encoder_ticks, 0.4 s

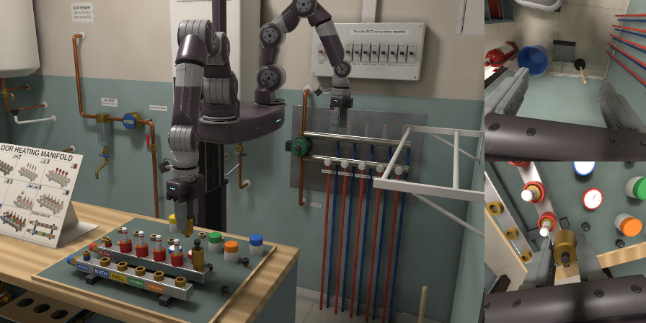R joints 70 39 28 91 0 23 -67, 192 -558 1031, -1 1 -100, 6 100 1, 31. L joints 15 0 35 118 0 26 -15, 323 257 1153, 0 0 -100, 0 100 0, 94. Torso joints 913. Base. Camera 847 -1416 1505, -48 83 -28, 87 50 0
2849,2486,2367,3083,2049,2313,1288,31,2216,2049,2450,3393,2050,2348,1878,94,913,0,0,2048

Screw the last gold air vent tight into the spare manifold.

2829,2716,2237,2792,2046,2498,911,0,2216,2049,2450,3393,2049,2348,1879,94,913,0,0,2048
